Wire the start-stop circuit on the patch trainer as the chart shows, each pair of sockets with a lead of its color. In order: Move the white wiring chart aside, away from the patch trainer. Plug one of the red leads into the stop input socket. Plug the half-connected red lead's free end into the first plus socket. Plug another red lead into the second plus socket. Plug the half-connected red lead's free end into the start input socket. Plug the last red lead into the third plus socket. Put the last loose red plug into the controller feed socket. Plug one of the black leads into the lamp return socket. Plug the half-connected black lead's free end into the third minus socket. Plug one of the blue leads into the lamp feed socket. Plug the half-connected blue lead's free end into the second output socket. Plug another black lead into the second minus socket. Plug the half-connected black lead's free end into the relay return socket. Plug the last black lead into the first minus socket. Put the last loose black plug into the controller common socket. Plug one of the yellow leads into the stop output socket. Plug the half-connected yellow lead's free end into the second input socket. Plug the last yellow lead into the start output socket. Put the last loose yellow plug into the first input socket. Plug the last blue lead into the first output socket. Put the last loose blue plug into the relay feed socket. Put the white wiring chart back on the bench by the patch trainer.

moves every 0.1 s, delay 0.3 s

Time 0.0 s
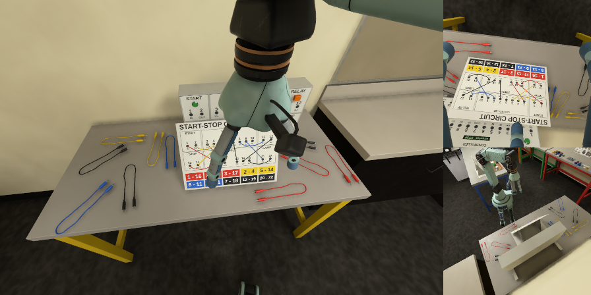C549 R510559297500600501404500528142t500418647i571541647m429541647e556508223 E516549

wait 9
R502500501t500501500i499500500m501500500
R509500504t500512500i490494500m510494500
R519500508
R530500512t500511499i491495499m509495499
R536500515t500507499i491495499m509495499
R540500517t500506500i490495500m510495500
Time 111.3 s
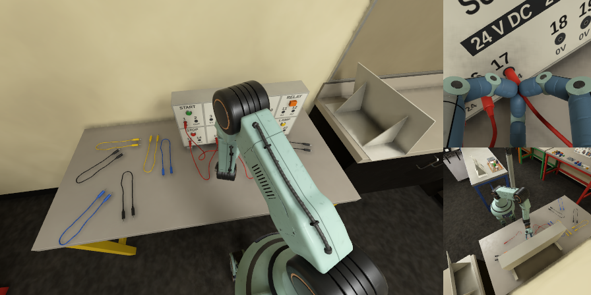C554 R514675384514539591556573460004t500491632i509506632m491506632e510564321 E491554

R500498495t500497500i504503501m496502501
R499497493i501501500
R498496492m501500500
R497493488
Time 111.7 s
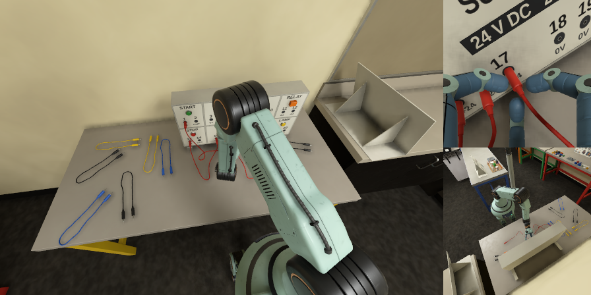C554 R514675383514539591556573460024t500480633i518510633m482510632e509564321 E491554

R497491485500501501500
R499489481500505503500
R503489476500510505500
R512487472499517509500
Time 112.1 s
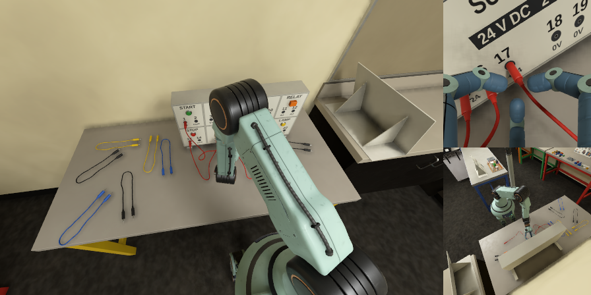C554 R513673378514539591556573460025t500480633i518510633m483510632e508562319 E491554

R522485469499524513500
R532485471499529515500
R541486474498533517500
R547489480498534518500
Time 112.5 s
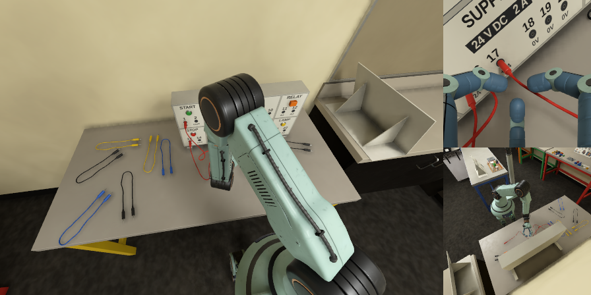C554 R516667367526542587539578451025t500480633i518510633m483510632e504556313 E491554

R549492486498534517500
R552496490498534517500
R554500492498534518500
R555506494498534518500
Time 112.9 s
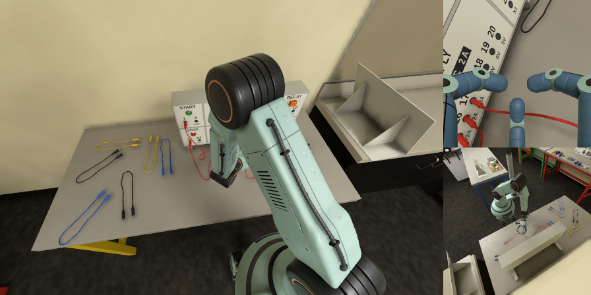C554 R535662356551553568493581442024t500480633i518510633m483510632e508544308 E491554

R553512496498533517500
R547519497498530515500
R539524498499525513500
R526524500499518510500
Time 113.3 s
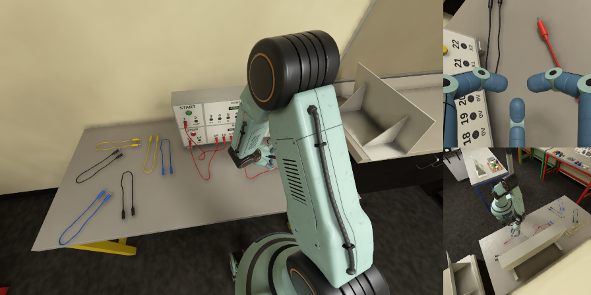C554 R558664352561570537446571455024t500480633i518510633m483510632e525536309 E491554

R516520501499512507500
R508512500500506503500
hold
hold
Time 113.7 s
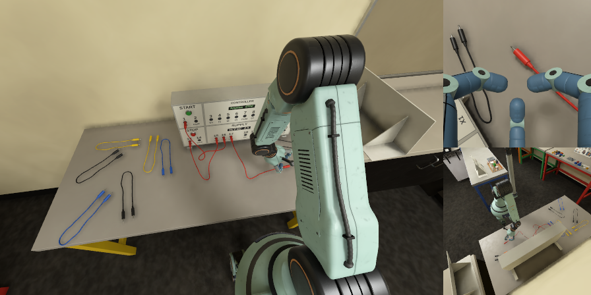C554 R572674351557581516423559477024t500480633i518510633m483510632e539539315 E491554

hold
hold
hold
R511510502
R521520503500501500500
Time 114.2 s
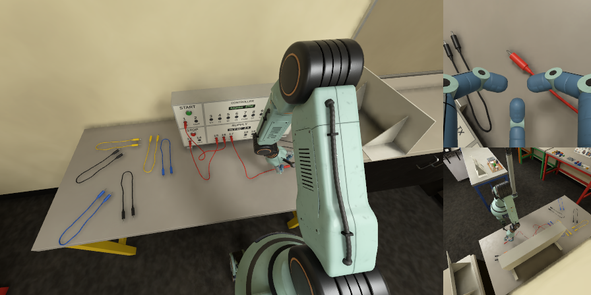C554 R573676351556582514421558480024t500480633i518510633m483510632e541541318 E491554

R520523503
R514520503
R508516501500501500500
R505514500
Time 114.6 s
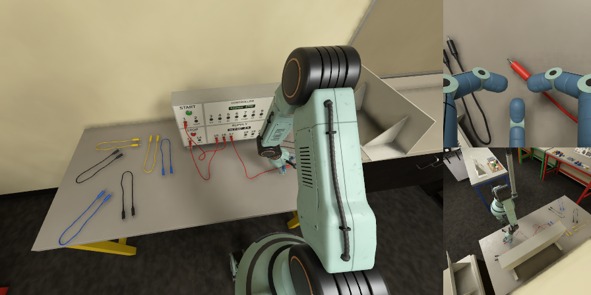C554 R579682352556582514421558480024t500480633i518510633m483510632e544545320 E491554

R502511501
R501509500
R500505500i499500500
hold
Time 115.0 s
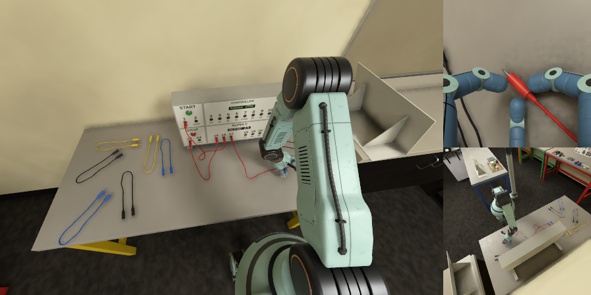C554 R582689352556582513421558481024t500480633i518510633m483510632e547552325 E491554

Ri499502501m500502501
R502504500500500500500m500503502
Ri499503502
Rm500504502
R502503500500501499500i499504502
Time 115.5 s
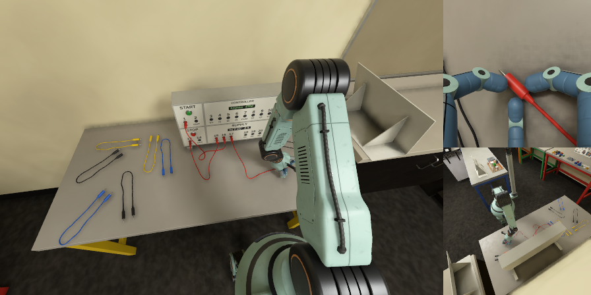C554 R582689352556582513420557481023t500480633i518508632m483508632e547553326 E491554

Rt500505500i495500501m505500501
Ri495499500m505499500
Rt500505500i495499500
Rt500504500i495499500m505499500
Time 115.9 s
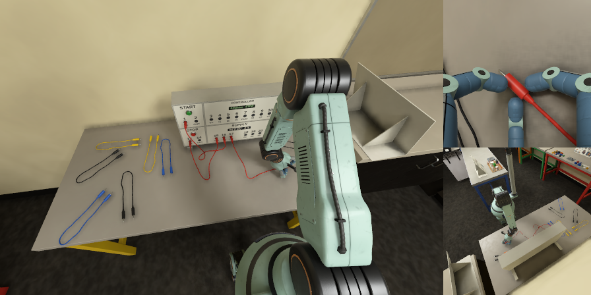C554 R582689352555582513420557481023t500480633i517508633m483508633e547553326 E491554

Rt500504500i495499500m505499500
Rt500499500i495499500m505499500
Rt500501499i497500498m502500498
Rt500503497i495499496m504499496
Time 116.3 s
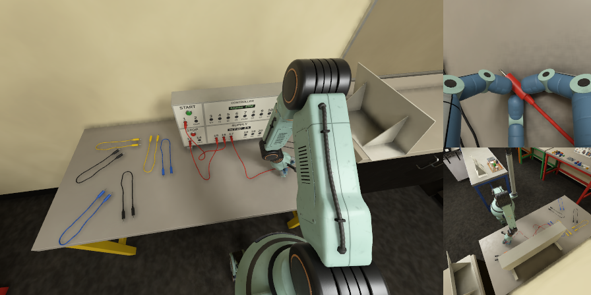C554 R582689352555582513420557482013t500485633i513506632m487506632e547553326 E491554

hold
R501501500t500503499
R501499500t500501500
R500496500
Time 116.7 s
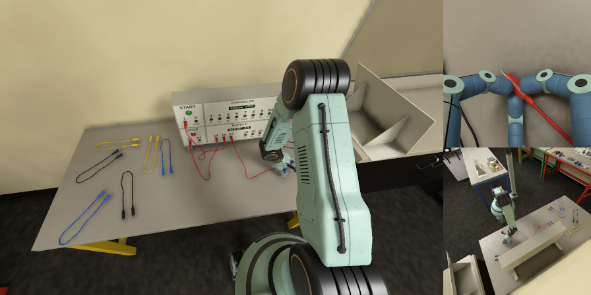C554 R582690352556582513420557482010t500486631i512505632m488505632e547553326 E491554

R499494500m505499497
R497491499t500500501
R497489499
R497487499i495499497m506499497
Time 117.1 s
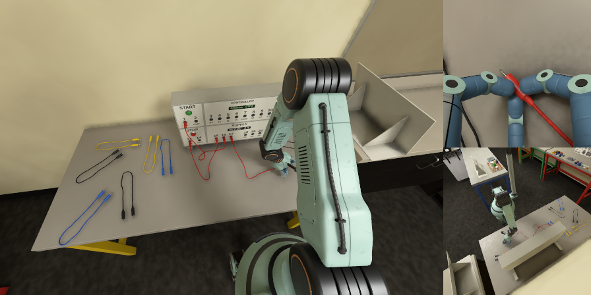C554 R582689352556582513420557482010t500488631i512505632m487505632e547552325 E491554

R497486499
R498491500
hold
hold
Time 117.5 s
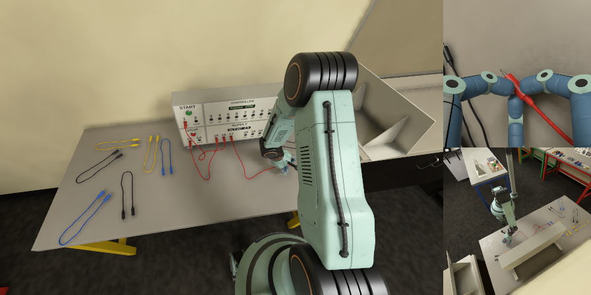C554 R581683352556582513420557482010t500488632i512505632m488505632e546549323 E491554

hold
Rm505500497
R500499499i494499496m506499497
R499490499500498500500t500501499i493498495m507499496
R497478499500495499500
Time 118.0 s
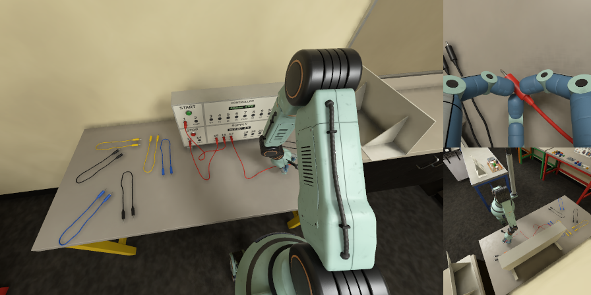C554 R581682352556582513420557482009t500488632i512505632m488505632e546547322 E491554

R486467496500491498500
R473461492500486498500t500501500i492498495
R460461488500482497500
R450465485500478496500t500500501
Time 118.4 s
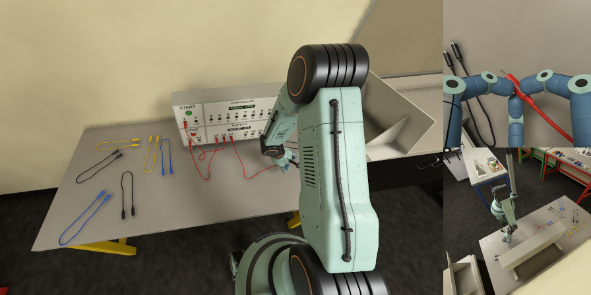C554 R580677351556582515421558479009t500488631i512505632m488505632e545542319 E491554

R445468484500476495500i492499495
R443470484501474495500
R444471484501473496500m508499495
R443471484500472496500
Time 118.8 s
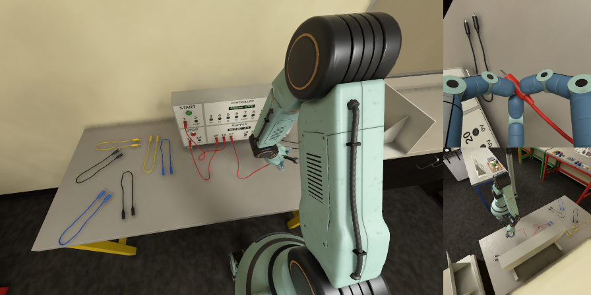C554 R564661347554579529432561460009t500488631i512505632m488505632e536528304 E491554

R444471484500472495500
R444472484500472495500
R443471485500472496500
R444472487500474496500
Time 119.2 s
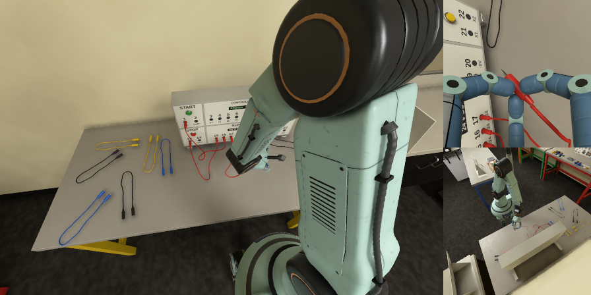C554 R539648341543575550457566438009t500488631i512505632m488505632e528518287 E491554

R445477500500476496500
R444482515500477496500
R454493535500479497500
R467505552500482498500
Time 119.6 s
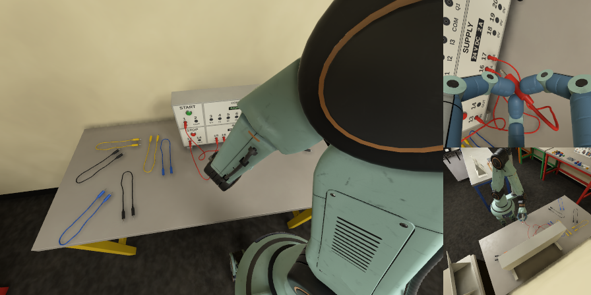C554 R515635335525572565490568428009t500488631i512505632m488505632e528511271 E491554

R480512558500487499500t500499501
R487515557501493500500i491499494
R491514551501497500500
R493513543500498500500
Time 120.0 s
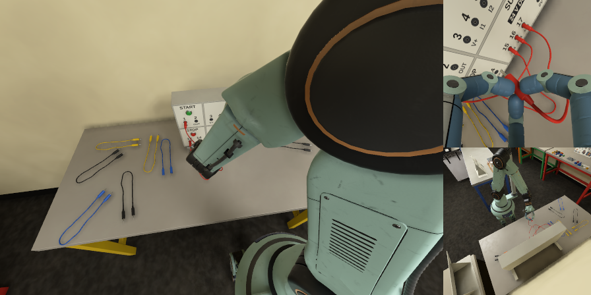C554 R495632348508571570516568429009t500488631i512505632m488506632e525513274 E491554

R496510535
R497508529501499500500
R498505517
R500503506
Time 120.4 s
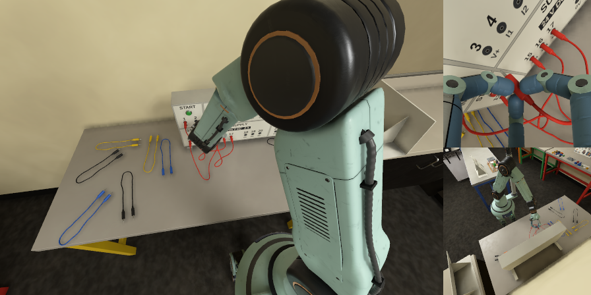C554 R490638369504571570522568430010t500488632i512505632m488506632e520521287 E491554

hold
hold
R500500501
hold
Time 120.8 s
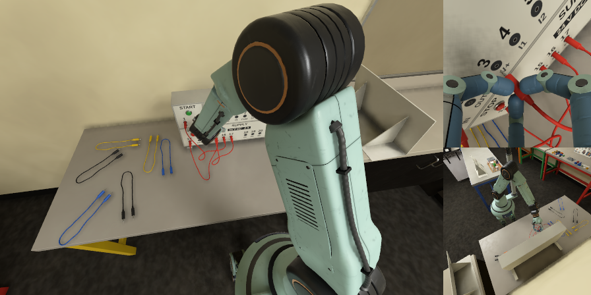C554 R489640377503571570522568430010t500488632i512505632m488506632e518525292 E491554

R499499503499501500500
R498499505497502500500i491500494
R498500505497502500500
R498500505
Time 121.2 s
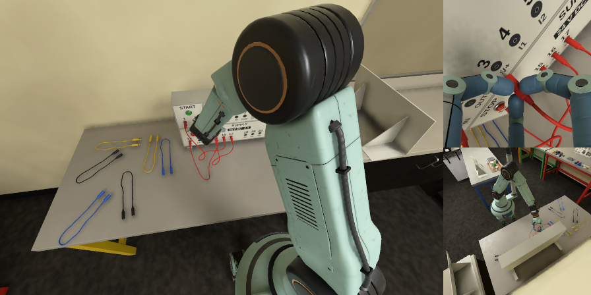C554 R490640377503571571522568431010t500488632i512505632m488506632e518525293 E491554

R499500504
R500500504
R500500504505499501500
R500500503511498502500t500503497i493498496m507497496
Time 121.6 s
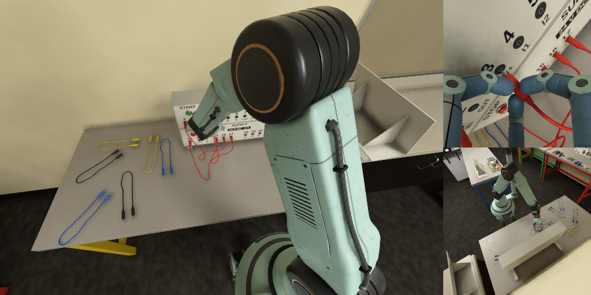C554 R489640379504573568520566428010t500487632i512505632m488506632e518526293 E491554

R499500502515497502500
R499499501515497502500t500502498
R499499501515497503500m507497496
R499500502515496503500
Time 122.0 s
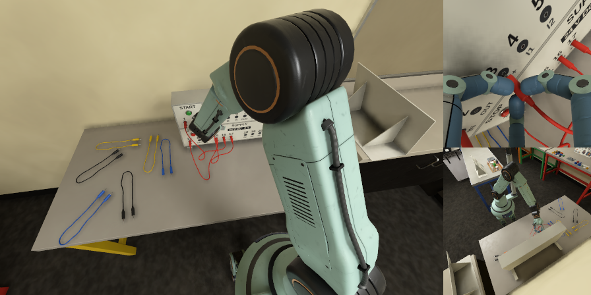C554 R489640381503568573521571433010t500488632i512506632m487507632e517527295 E491554

R499500502511497502500
hold
hold
hold
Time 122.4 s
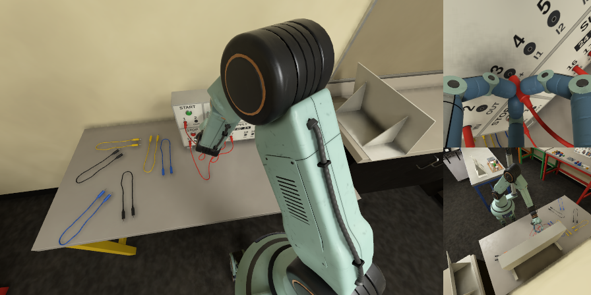C554 R488639381497550586521585451009t500490630i512506632m487506632e515530297 E491554

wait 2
R500501503t500501499i492496495m509497495
R501502504t500505497i486493490m514494490
R501501507t500508494i482491486m518492486
R500500509t500507495
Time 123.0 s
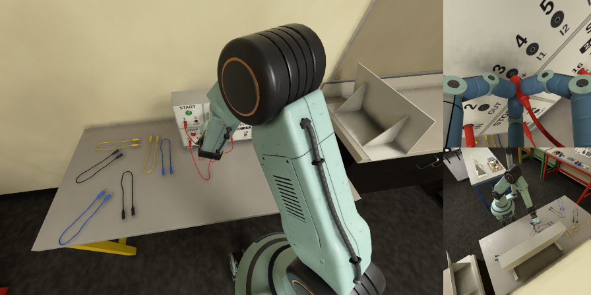C554 R488639381496547588521587455009t500490630i512506632m487505632e514531298 E491554

R500500505t500504498i486495491m513495491
R500500501t500496502i495499497m505500497
R500500500t500492505i502503501m498503501
R501500498t500491505i503504501m497504501
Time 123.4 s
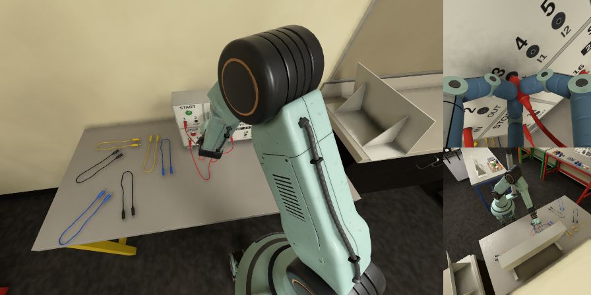C554 R488640383496547588521587455007t500492628i512505632m488505631e514532299 E491554

R502502492t500494503i503505501m497504501
R503503486t500505501i500502501m500502501
R502504488t500506500i500501500m500501500
R502504495t500506500i500499500
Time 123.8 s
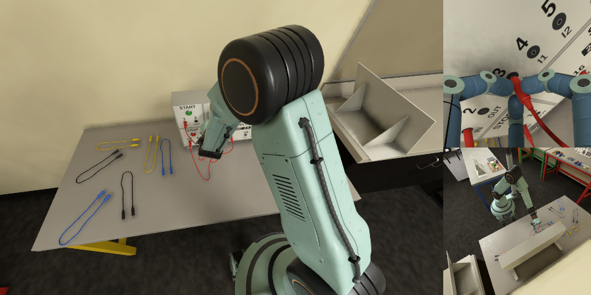C554 R489640382496547588521587455014t500485632i514507632m486507632e514531298 E491554

hold
Rt500504497i495497497m505497497
R500501501i495497497
R500500502
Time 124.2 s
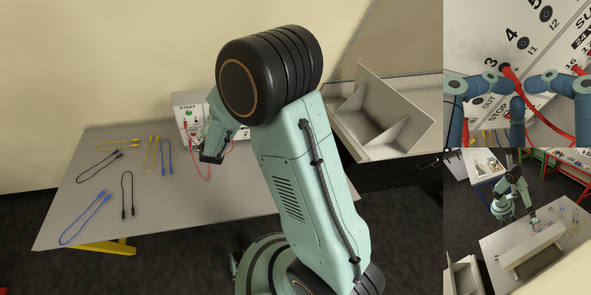C554 R489641378496547588521587455014t500488633i514509633m486509633e513531298 E491554

R499499505
R499498508i498499500m501499500
R499498509i498499499
R499498509t500501501
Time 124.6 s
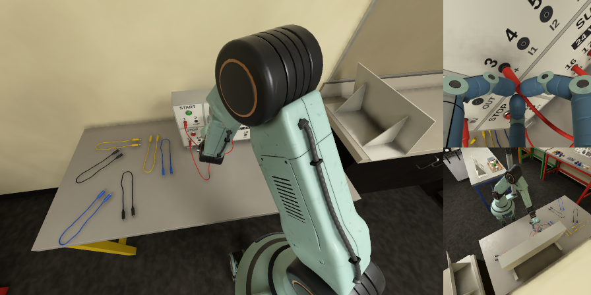C554 R489641378496547588521587455007t500490632i510506630m490506630e513531298 E491554

R498498510t500500501m502498500
R498498510
R498499509
R499502506t500501499i498498500
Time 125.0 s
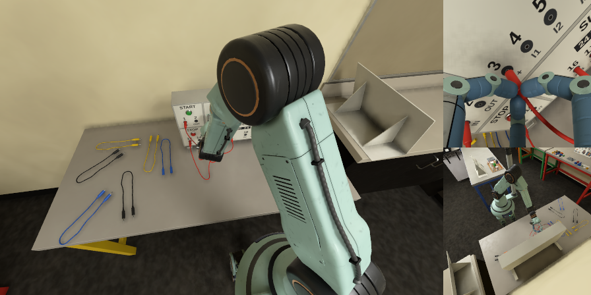C554 R489640380496547588521587455006t500492631i511507630m489507630e514531298 E491554

R500501503m502498500
R500501502
R500500502
R500500502
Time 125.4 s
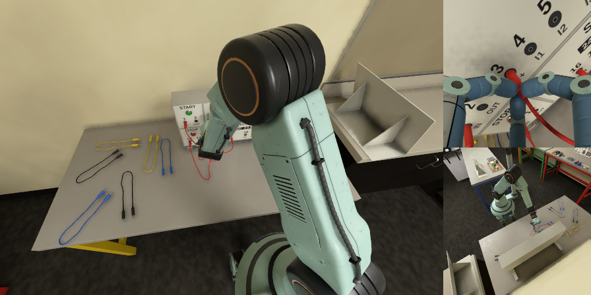C554 R489640381496547588521587455007t500492631i511507629m489507630e514531298 E491554

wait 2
Ri499499500m501499500
R500501501t500501500i499500500m501500500
Rt500498500i502501500m498501500
Rt500495500i504502500m496502500
Rt500489502i507504501m493504501
Rt500491501i505503502m496502502
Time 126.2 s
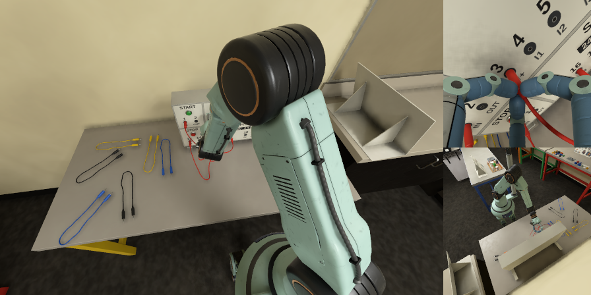C554 R489640381496547588521587455006t500492631i511506630m489506631e514531298 E491554

Rt500494501
Rm499500501
hold
hold
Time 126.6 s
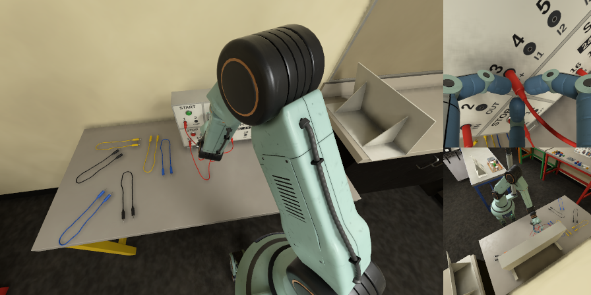C554 R489640381496547588521587455020t500483632i516509631m484509631e514531298 E491554

R500499498
R501498496
R501497494
R501496493
R500494490
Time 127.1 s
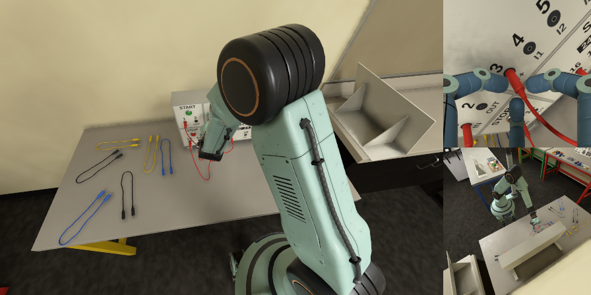C554 R489640380496547588521587455023t500481633i517510632m483509632e514531298 E491554

R500491487
R501488483t500494500i505503501m495503500
R501486478499499500500
R503482470499498500500
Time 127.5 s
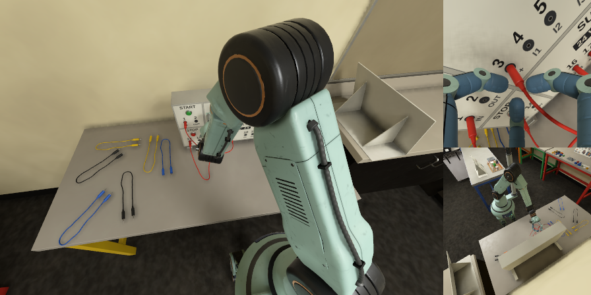C554 R489638377496547588521587455023t500481633i517510632m483509632e514529295 E491554

R505476458499497501500
R515475453498502503500
R530478454496510506500
R546488467495519507500
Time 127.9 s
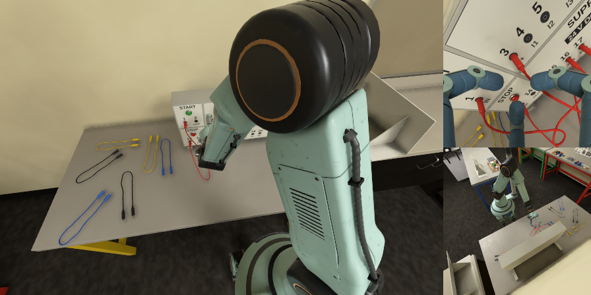C554 R490630365494548588521586455033t500475633i521512633m479512632e517522287 E491554

R558502488494529507500
R561513505494535508500
R556517514495538509500
R552518516496539510500
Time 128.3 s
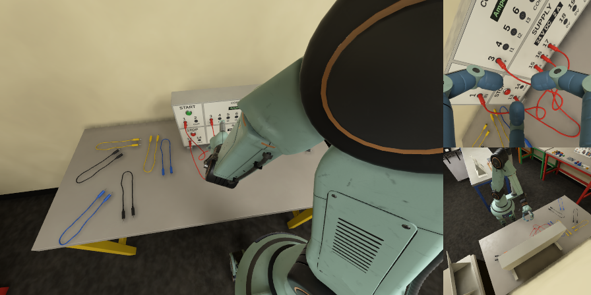C554 R505623349506552585504585448034t500475633i522513633m478512632e528512272 E491554

R548517516498539510500
R546516516499539511500
R544516515500538512500
R543515515502538513500
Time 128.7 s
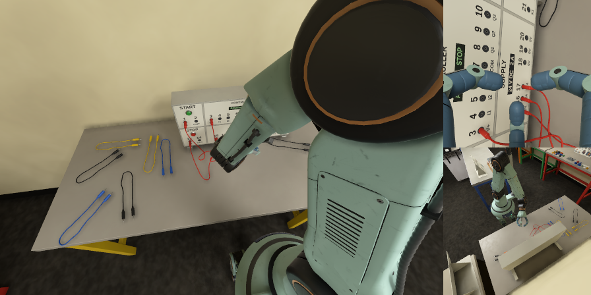C554 R530630353540561568464579451034t500475633i522513633m478512632e529514278 E491554

R542514515503538513500
R540514514504537513500
R539513513505536513500
R540513514506536513500
